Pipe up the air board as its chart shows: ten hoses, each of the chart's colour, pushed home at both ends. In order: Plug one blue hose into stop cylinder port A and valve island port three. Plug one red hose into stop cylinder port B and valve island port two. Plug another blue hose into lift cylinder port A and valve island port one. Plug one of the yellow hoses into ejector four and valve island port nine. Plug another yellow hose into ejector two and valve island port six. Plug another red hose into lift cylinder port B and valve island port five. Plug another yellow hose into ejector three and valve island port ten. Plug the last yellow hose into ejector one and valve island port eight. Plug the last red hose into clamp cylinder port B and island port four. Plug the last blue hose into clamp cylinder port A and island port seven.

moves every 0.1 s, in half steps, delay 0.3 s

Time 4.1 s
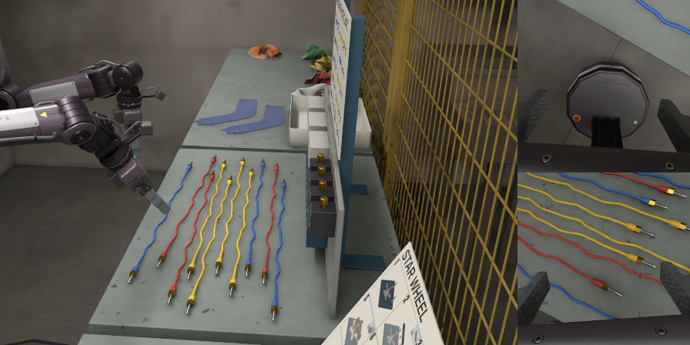C525 R448651539552582524540502408110e356589470 L416658633500600500534500406110e328625636

R486510494499506501500e487510506
R493504498
R497500500
hold
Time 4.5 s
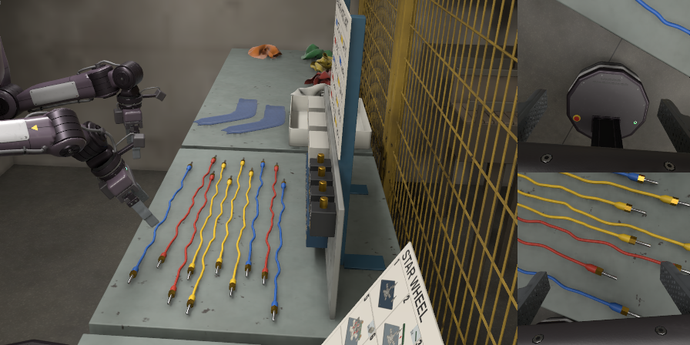C525 R444656537551584519534500406110e350592472 L416658633500600500534500406110e328625636

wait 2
R496498501
R494496503
R494496503
hold
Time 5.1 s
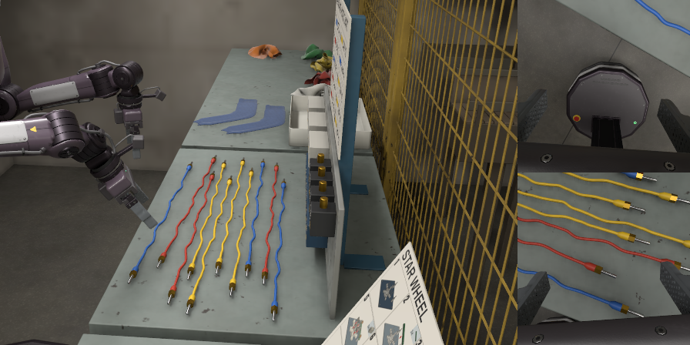C525 R444656536551584519533501406110e350592472 L416658633500600500534500406110e328625636

hold
hold
B504501497
B512502491
B520504484
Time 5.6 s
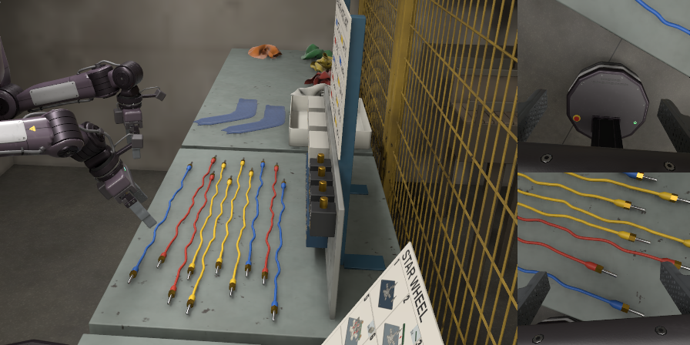C525 R444656537551584519533500406110e350592472 L416658633500600500534500406110e328625636

R504500504499500501500 B528505479
B534507474
R503500503 B540508469
L499500501 B545508465
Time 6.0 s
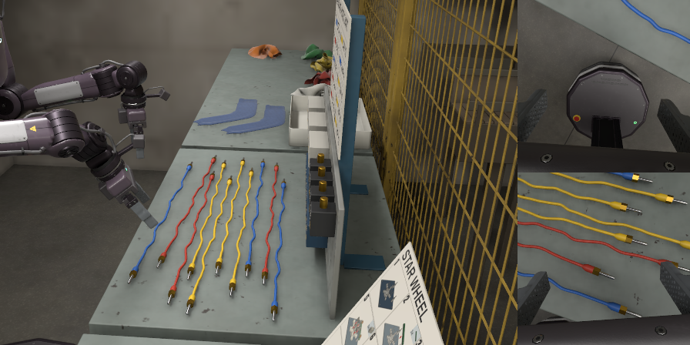C525 R447656535552584517530500405110e353592475 L422658632500600500530500405110e338625640

B549508463
B551508461
B552509460
B551509460
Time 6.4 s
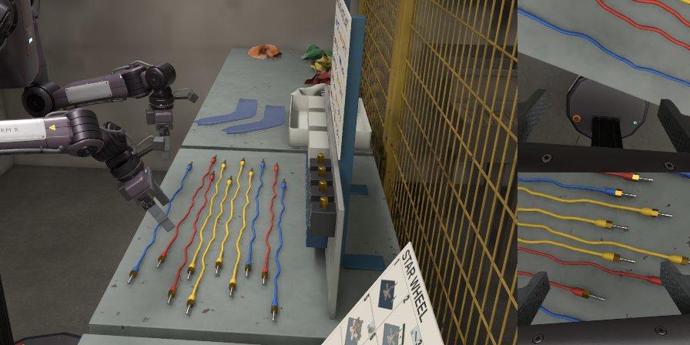C525 R459656532553584511520500402110e359592481 L444658631500600500521500402110e361625647

B550509461
B548508463
B543507467
B538507471
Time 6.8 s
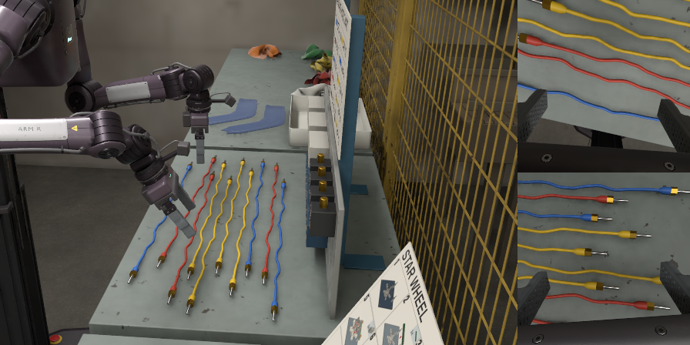C525 R473656526554584505508500400110e367592488 L470659626500600500508500400110e389625652

B531506476
B524505481
B517503487
B509502493
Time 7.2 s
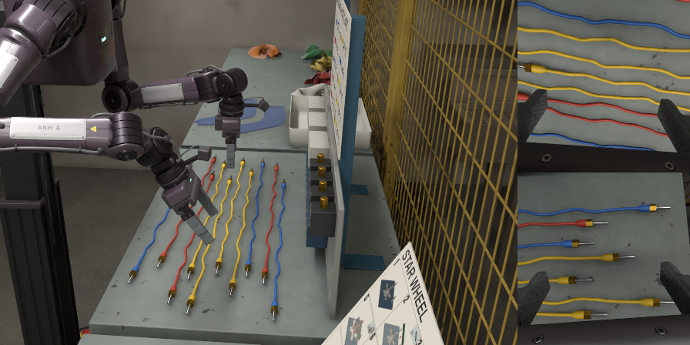C525 R483656519554584499498500400110e373592492 L490659619500600500498500400110e411625653

hold
hold
hold
hold
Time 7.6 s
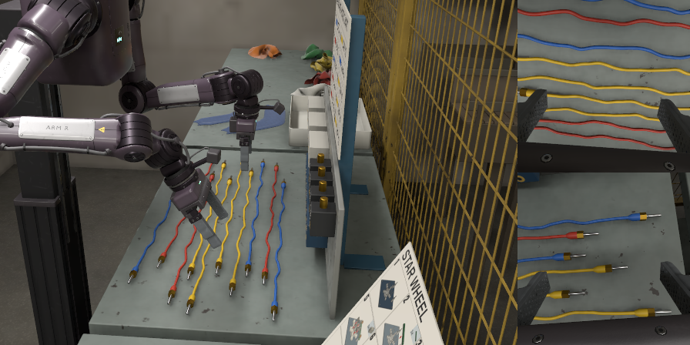C525 R486656517554584497495500400110e374592493 L497659617500600500495500400110e417625654

hold
R532506490500500500460 L513508526500498500460
R555510480500502500460 L523512546501494499460
R548510481500514500460 L522512545505482493460
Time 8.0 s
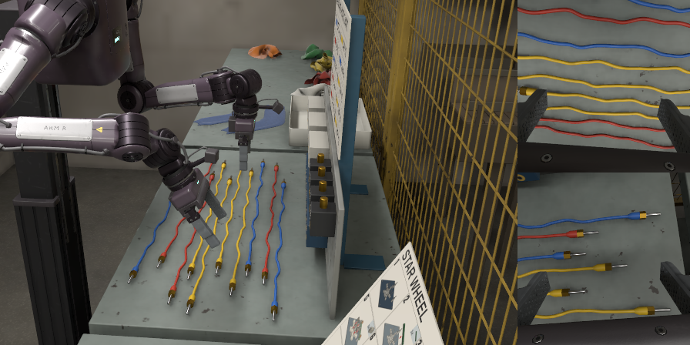C525 R485656517554584497495500400110e375592493 L496658617500600500495500400110e417625653

R529510487500528500500 L517508533509470489500
R516508491499536499460 L510506529511466488500
R512506489499538499460 L509506527509466489500
R512508489500538500460 L510506526509466489500
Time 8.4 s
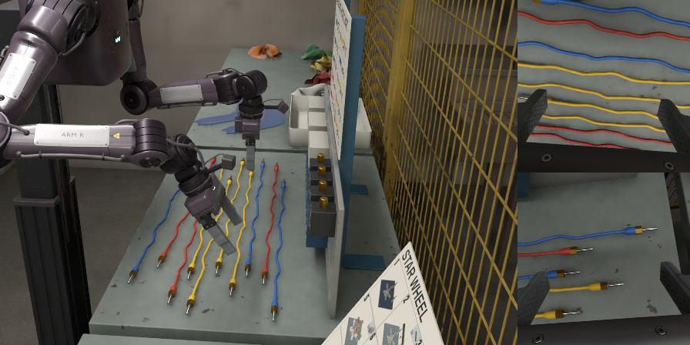C525 R496659513553584493487500401100e384598494 L501661624503600503505503400110e418625659

R513512491500538500460 L513506526509466489500
R515512492500536500471 L514508528509466489460
R513512491500536500500 L513508526509466489460
R510510491497538500500 L510506526509466489460
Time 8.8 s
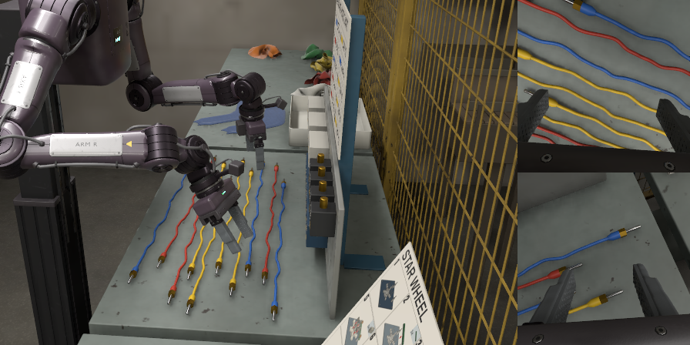C525 R499661511549584478459501409042e389606500 L504662630509599513532509406093e421625668

R509512492497538500500 L510506526509466489464
R509512492500536500500 L513508526509466489500
R509512492500538500500 L512510525509466489500
R507514493500538500500 L510510523511466488500
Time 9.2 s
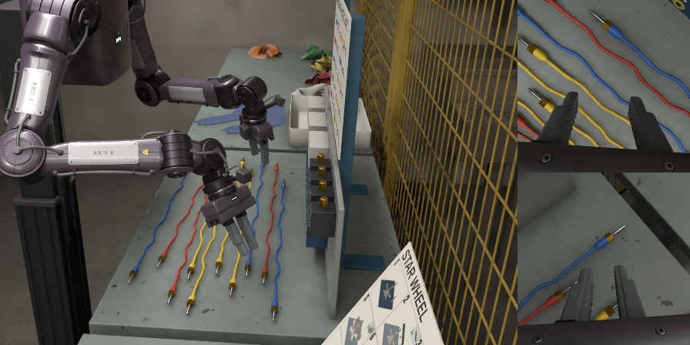C525 R502664508541584464434500424020e395610504 L507664636513597523557512419035e426623675

R509514495499536499500 L513510523511466488500
R507514493499536499500 L513512518509466489500
R507514493500536500500 L512516513509466489500
R506514495500536500500 L512518508509466489500
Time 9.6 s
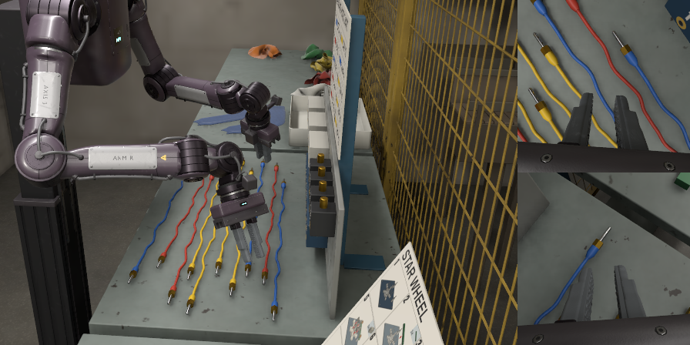C525 R505668506529584454415500447020e404612507 L510667641513593534577512438021e433620679

R506514495500538500500 L513518505509466489500
R506514495500538500500 L511516503509466489500
R506514497500536500500 L511516503509466489500
R506516497500536500500 L511518503509466489500
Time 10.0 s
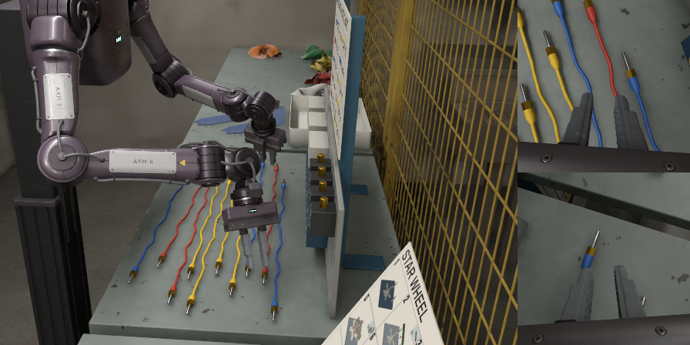C525 R507671505515584448404500473020e413614511 L513671643510589544592508462021e440617677

R506516497499534499500 L513520502509468489500
R512524495499522499500 L520526501506480492500
R516530494500508500500 L521530500
R510518496500502500500 L511520501
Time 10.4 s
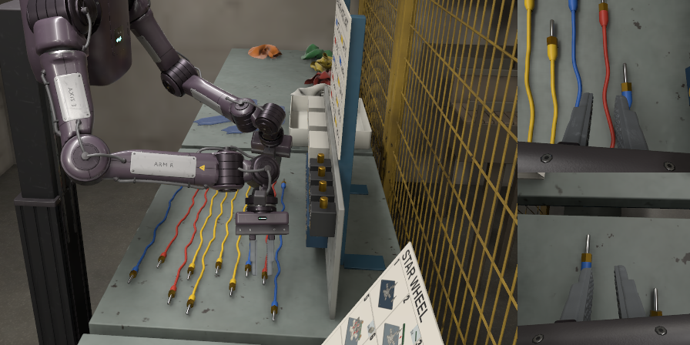C525 R509675503499584446400500501020e422615516 L517675644504585553599502488021e446614670

L501506501
R499496501 L497498503499500499500
hold
hold
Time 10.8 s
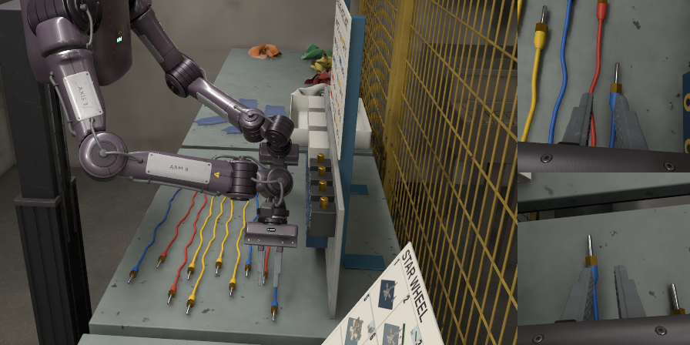C525 R512681502495584446400500509020e426614518 L521681643503584555600500494021e448614666

hold
hold
R499500501 L497498503
hold
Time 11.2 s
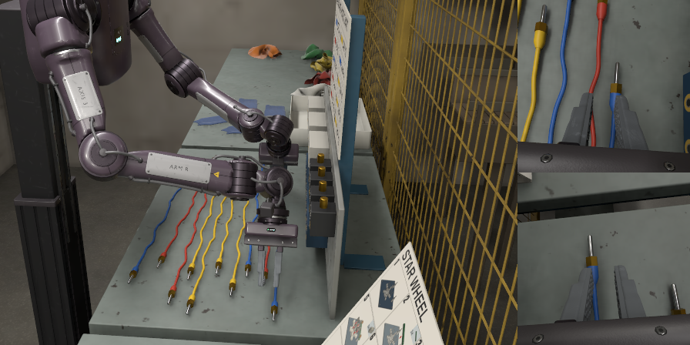C525 R512680502495584446400500508020e426614518 L520680644504584554600500494021e448614666

hold
L497498503
hold
R504508499 L507510505
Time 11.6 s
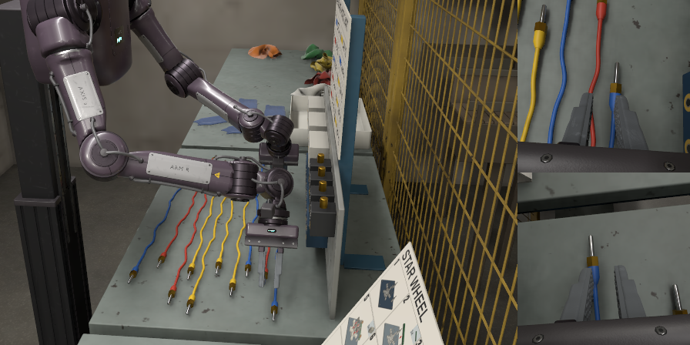C525 R512681502495584446400500508020e426614518 L520680644504584554600500494021e448614666

R517528492500498500500 L522530507
R520538490 L524538508
R510536493500498500500 L512536508
R499528496 L501530507
R494520497 L495522507
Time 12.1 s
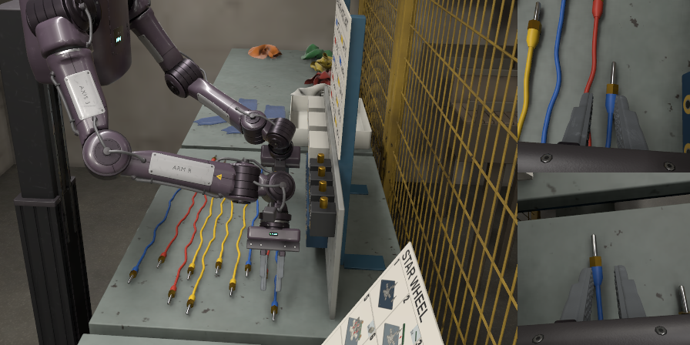C525 R514685500496584446400500508020e431613520 L523685644503584555600500494021e450612661

R494512500 L494512505
hold
hold
hold
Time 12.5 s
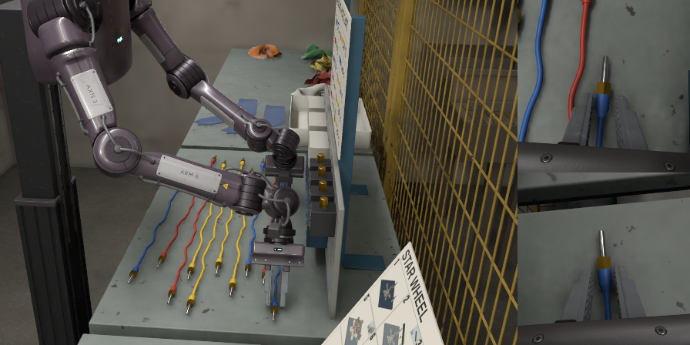C525 R515691499496584446400500507020e432613522 L525691645504584554600500494021e450612658

R497504503500500500479 L498502504500500500479
hold
hold
hold
L500502503500500500500
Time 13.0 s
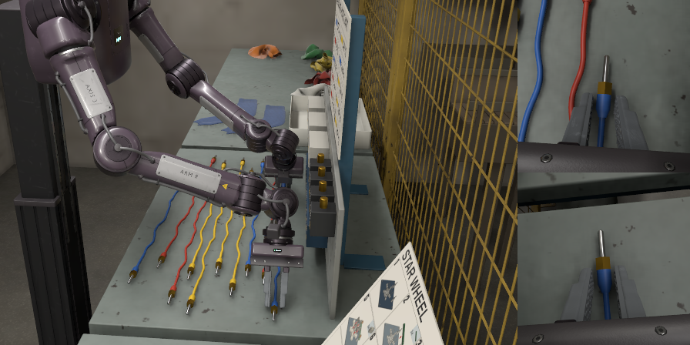C525 R515691499496584446400500507020e432613522 L524691645504584554600499494021e450612658

hold
hold
Le505498509
hold
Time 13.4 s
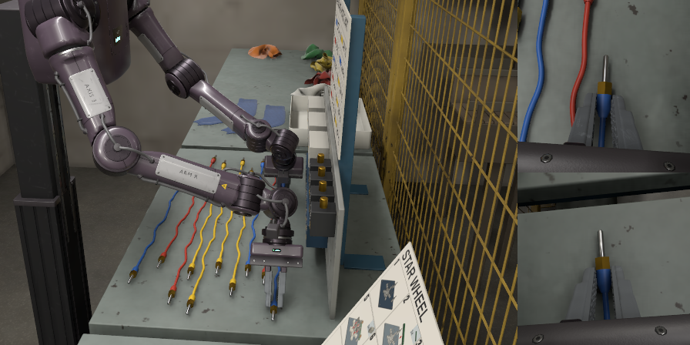C525 R515691499496584445400500507014e432613522 L524691646503584555600500494014e450612658

Le508496509
hold
Le510492505
hold
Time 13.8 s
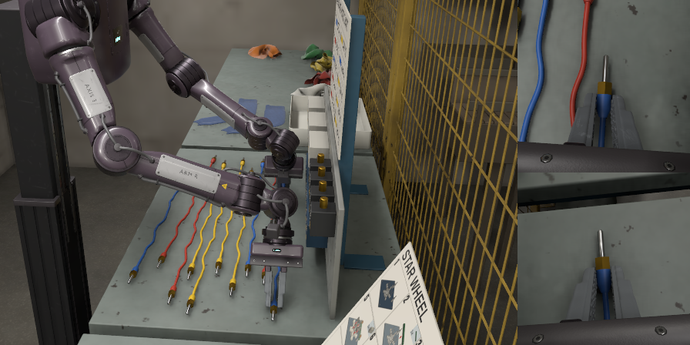C525 R515691499496584445400500508014e432613522 L524691645503584555600500494014e451611660

R494482505501496499500 L493484504500502500500
R483452510501492499500 L483458502500506500500
R472420520501486499500 L477440502499516499500
R464404532503478497500 L476438503500528500500
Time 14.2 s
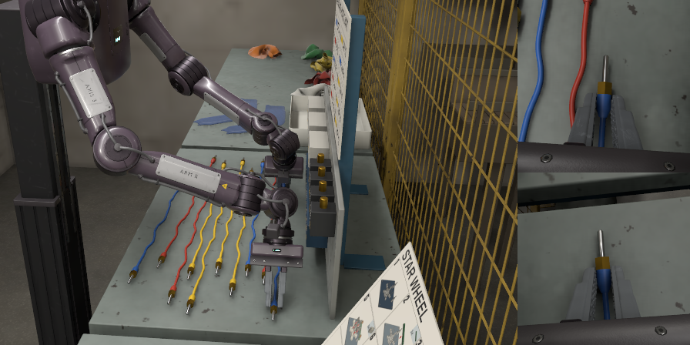C525 R515690500497584446400500506014e431613521 L524690646504584555600500493014e451612663

R462404545503472497500 L478442506501534501500
R468410556501470499500 L481444506500536500500
R474420567501470499500 L483448508500536500500e474506537
R475428577503470497500e469510507 L484448509501536501500
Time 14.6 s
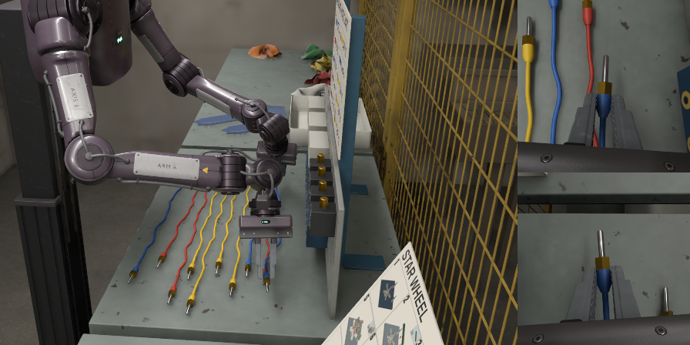C525 R508671506508585448401503490014e416615514 L520677646514584553597500474014e444615675

R476438587503470497500e477510513 L482448513501534501500
R477446594503470497500e485508513 L479448516500534500500
R478454601504470496500e495508513 L476450519500536500500
R479462602504470496500e504508513 L476452522500536500500
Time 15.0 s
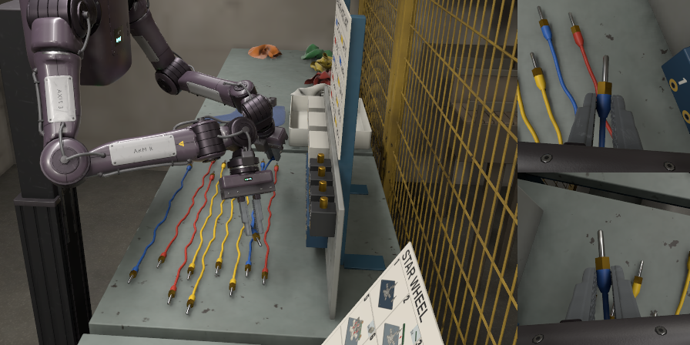C525 R503655523521586453406505467014e407617514 L516665647528584547586500448014e437617684

R484472607503470497500e513506515 L478456526500534500500
R486478610503470497500e522504515 L479460530500534500500
R489484610504470496500e526506517 L478464536500536500500
R489488610504470496500e530506521 L477468540501536501500
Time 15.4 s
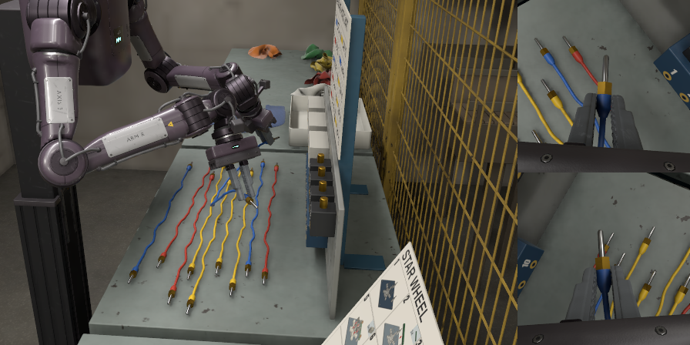C525 R498646545534586462416509446014e407618516 L511655652540584537568500427014e426618692

R492494613504470496500e537506526 L477474543501534501500
R496500612504470496500e542504529 L478478544500534500500
R502506612504470496500e545502532 L482484546500534500500
R507514609504468496500 L485488549500534500500
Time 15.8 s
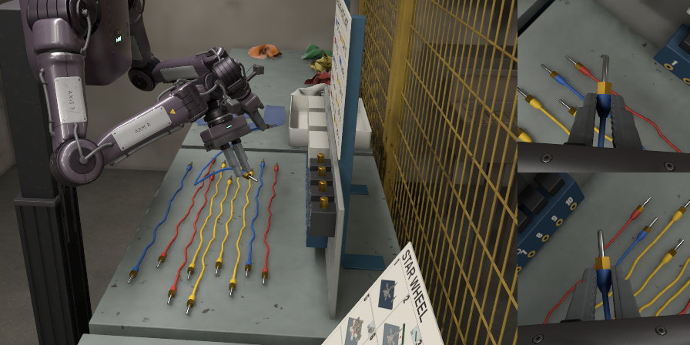C525 R496644570544586473431513428014e414618520 L506648661548584525545500411014e411618696

R518524606504468496500 L488492552500536500500
R525534602504470496500 L489494550501536499500e479504486
R534546594506470497500 L495494551500534500500e503492524
R544554584506468497500 L505494553500534500500e514474557
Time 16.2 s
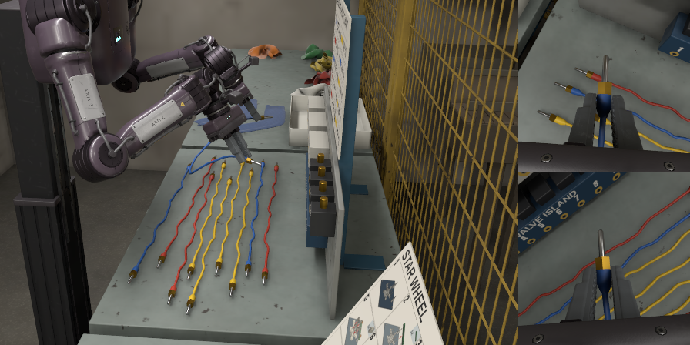C525 R498647595552585486451516414014e426618527 L503645672553584510519500402014e398620691

R552562572504468496500 L530496554500524500500e531458582
R557570559504470496500 L560500557500510500500e555460569
R559572544506470497500 L577502543500502500500
R559570530506472497500 L584504521
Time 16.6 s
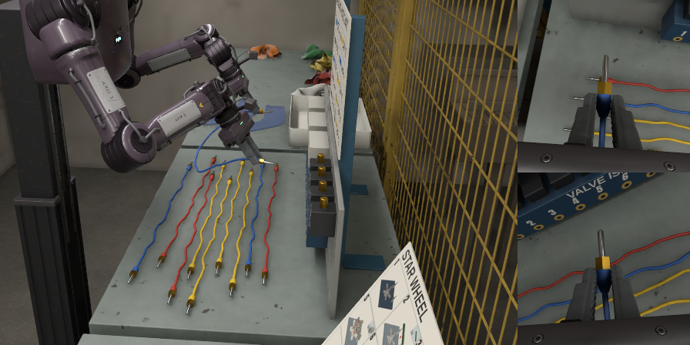C525 R508659615555583501473519406014e440613533 L506644684555584497495500400014e400615703

R552560518503480497500 L573502504
R538544509503488497500 L555500498
R521524502 L530500497
R504508499
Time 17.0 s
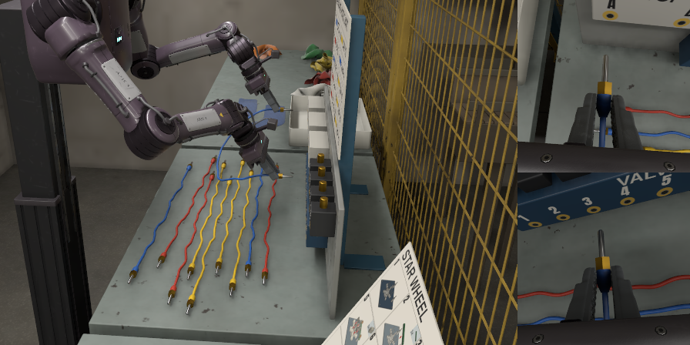C525 R521675623555582513492521403014e448608539 L524646690554584496493500400014e415612707

hold
R497498497
hold
hold
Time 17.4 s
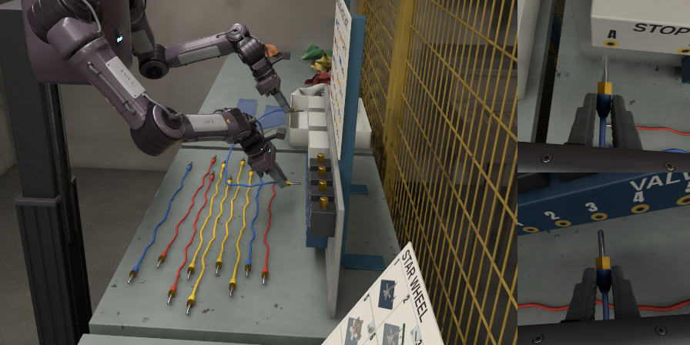C525 R524678624556582515494522403014e449608540 L528646690554584496494500400014e418612706

L500498497
R499500496 L497498494
hold
hold
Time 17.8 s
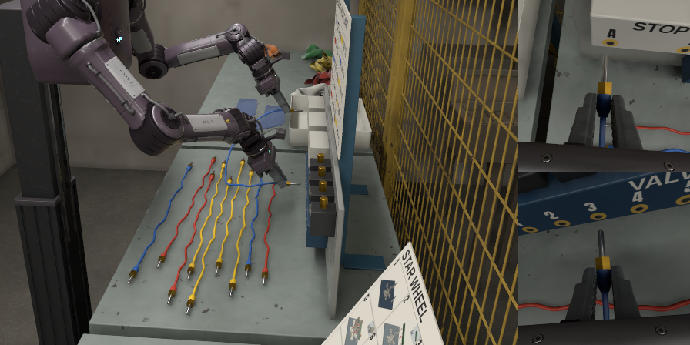C525 R524678624556582515494522403014e449608541 L528646690554584496494500400014e419612706

hold
L499498499
R500498497 L500496497
R510494499 L507494496500502500500
R520492501 L516494497
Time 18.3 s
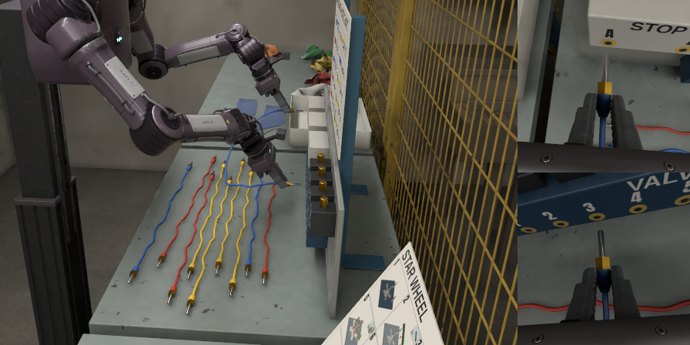C525 R524679623556582515494522403014e449608540 L528646690554584497494500400014e418612706

R521494500 L519496497500502500500
R521496497 L516498497
R529494493 L510498496
R537492493 L506496497
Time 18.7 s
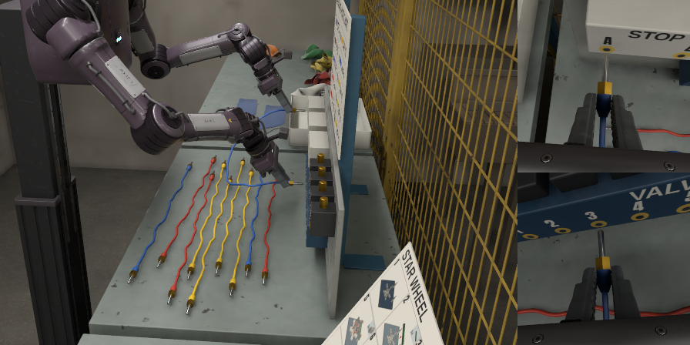C525 R527678624555582515494522403014e450607543 L531645690554584496493500400014e422611705

R546492491e523480525 L506496497
R549492491 L511496498
R541492492 L523494495
L531494496
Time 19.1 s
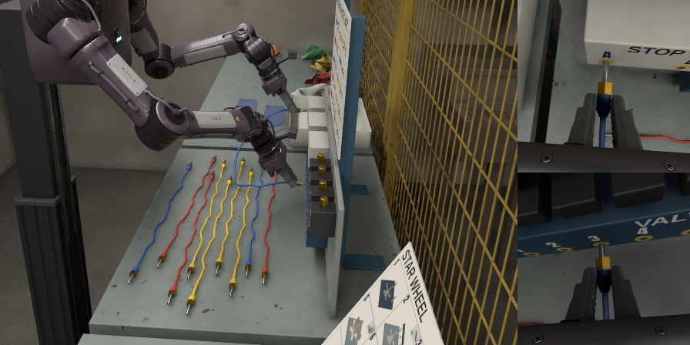C525 R532678623554583516494522403014e453605546 L533645689554584496492500400014e424611705

R522492494 L543494494
R519492494 L546494494
L541494495
R520492495 L523492495
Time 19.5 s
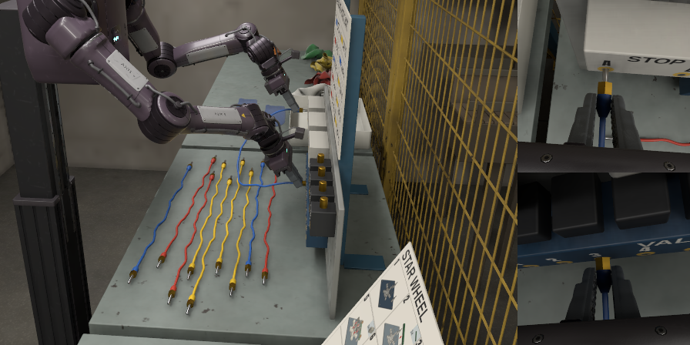C525 R535678623553583516495522403014e454604548 L536645689553585496492500400015e429610704

R516492497 L513492496
R512492495 L509492498
L507492496
hold
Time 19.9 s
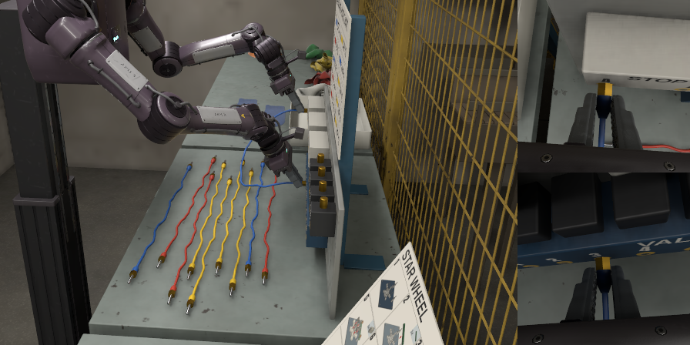C525 R535678623553583516495522403014e454604548 L539645689552585496492500400014e432609703

hold
hold
hold
R513492494500502494510 L509492495499500496510
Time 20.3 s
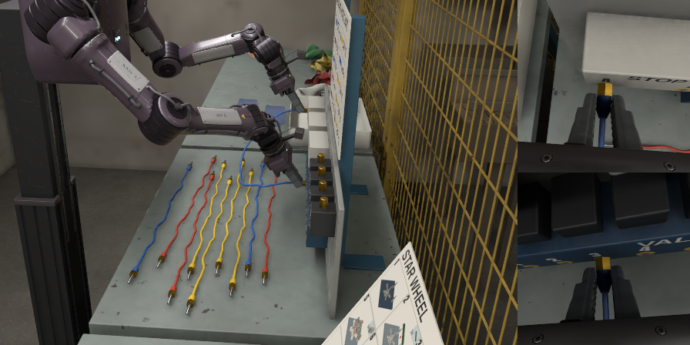C525 R535678623554583516495522403014e454604547 L539645689552585496492500400014e431609703

R513492494500502494506 L507492496499500496506
hold
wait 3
R492494497500502497500
R472474493500504500500
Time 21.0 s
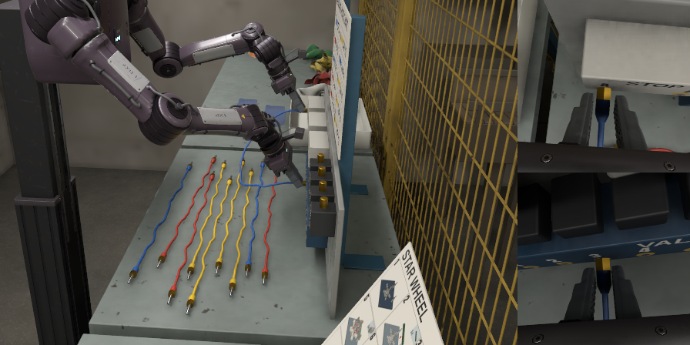C525 R537677622555582515494522403020e454604547 L540645689553584496492500400020e431609703

R455458492500504500500 L497496497e503506492
R468468491500504500500 Le504520466
Le504532442
Le506534432
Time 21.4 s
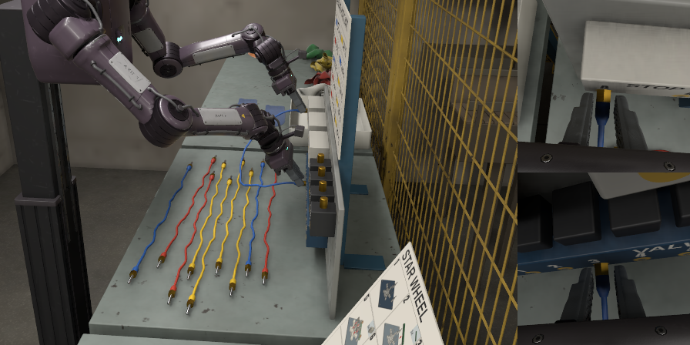C525 R533673622555582514492522403020e452606542 L540645689554584496492500400020e430610703

Le506530430
Le508526431
Le507520434
Le506514438
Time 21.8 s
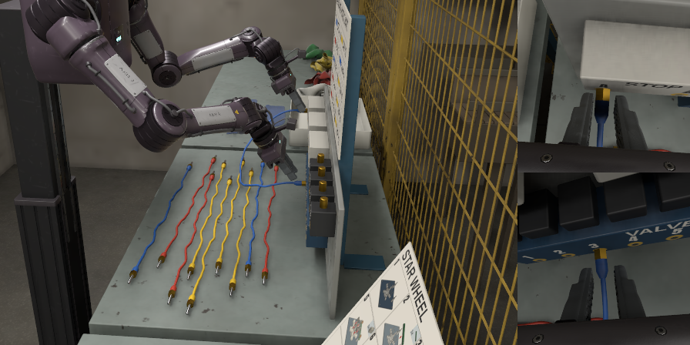C525 R531671621555582514491522403020e451606541 L540645689554584495492499400020e431617689

Le503510443
Le501508450
Le501506456
Le499504460
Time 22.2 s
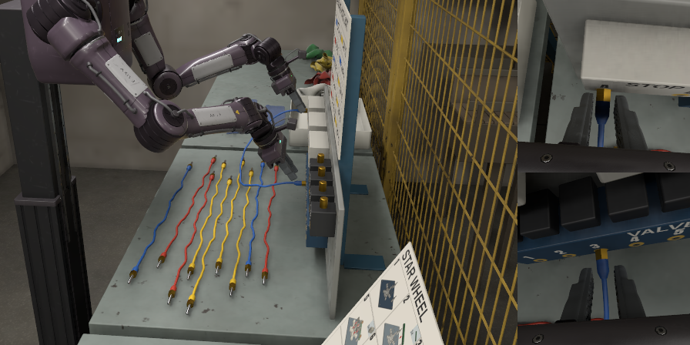C525 R531671621555582514491522403020e451606541 L540645689554584495492499400020e432621674

Le497502467
Le497500473
R475476493499510501500 L485480495501498499500
R444444486497526503500 L471456489501494499500
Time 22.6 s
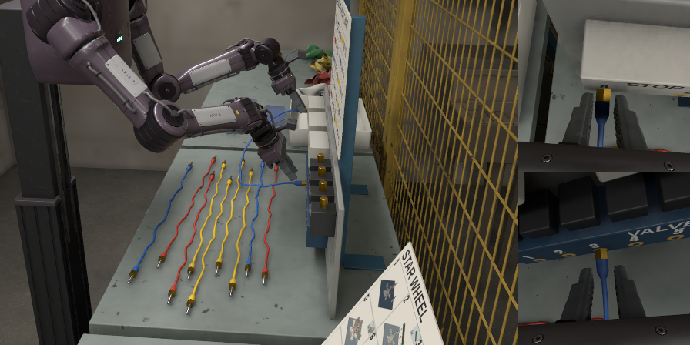C525 R531671621555582514491522403020e451606541 L540645689554584495492499400020e431622663

R427426480497536503500 L461446478500482500500
R423424478496538504500 L461450466500470500500
R425424477496538504500 L464460454500466500500
R428426474496538504500 L466470447500464500500
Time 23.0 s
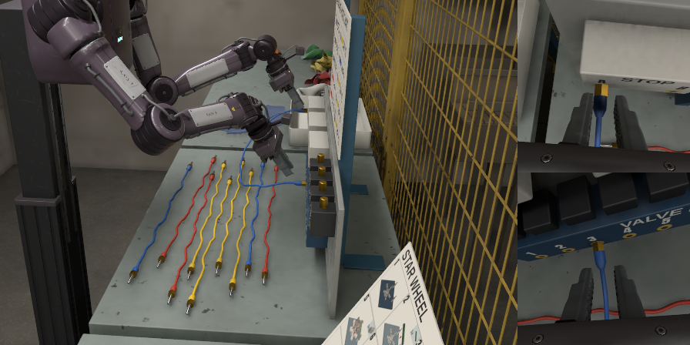C525 R523663620555583506479521405020e446610540 L536639687554584498497500400020e428623658

R440446449494538505500 L470480441500464500500
R454474417494538505500e458522487 L472486436500466500500
R472498395496538504500 L471488429500470500500
R484514387496538504500 L470490419500476500500
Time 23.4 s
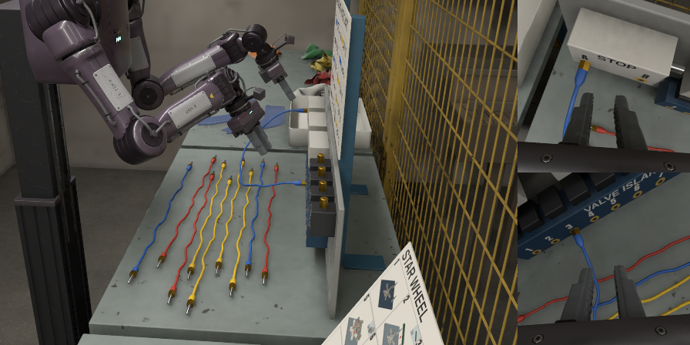C525 R507647614552585488452517414020e437616542 L528631677553584512523500403020e419624674

R491524386494538505500 L469494409500486500500
R495526391494536505500 L468496402
R498528394496536504500 L468500399499500501500
R498530397496536504500 L470504398
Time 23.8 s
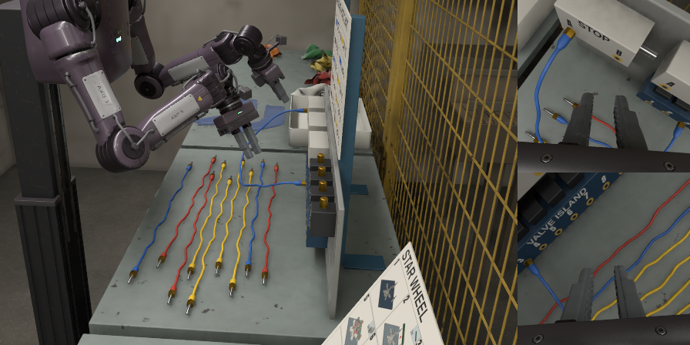C525 R502647592543586472429513431020e429619534 L522629661549584524543500410020e424620688

R499532398496536504500 L471506397
R501534397496538504500 L471510397
R502534398496536504500 L472516398
R502534401496536504500 L471524399
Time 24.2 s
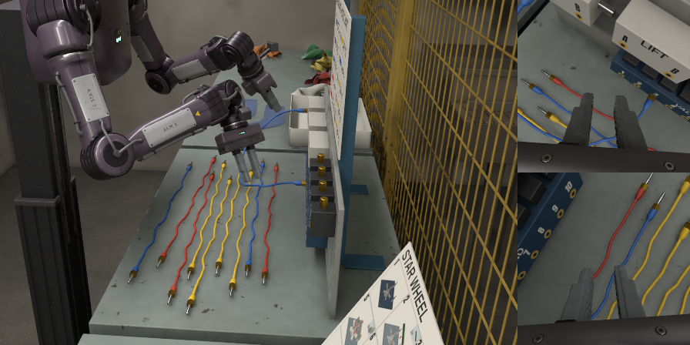C525 R502654568530586459412508453020e423619526 L516630638549584524545500410020e434617686

R503536402496536504500 L472534409
R504540407496536504500 L477544424
R513552431496534504500 L483548448
R526564463497532503500 L490546474
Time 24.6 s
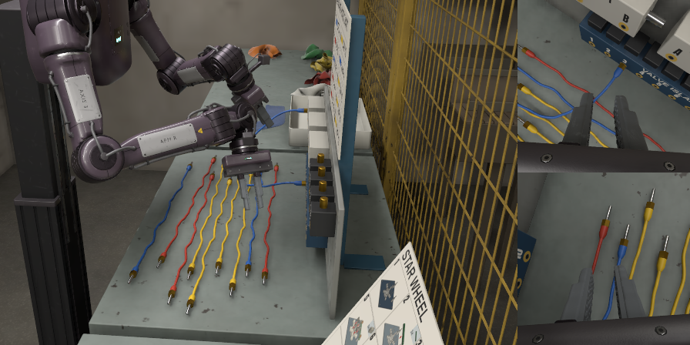C525 R503662545513585450402503480020e421618522 L510634616549584524544500410020e443615677

R530560489499522501500 L496530493
R525548501497510500500 L499512501
R514528504
hold
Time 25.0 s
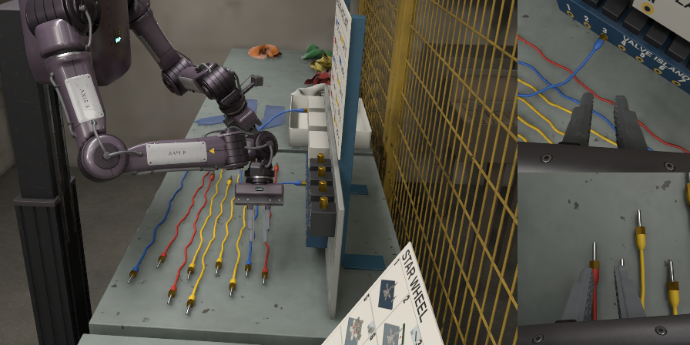C525 R508676532497584446400500505020e428617526 L507645605549584524544500410020e445615674

R499498501
L496498501
hold
hold
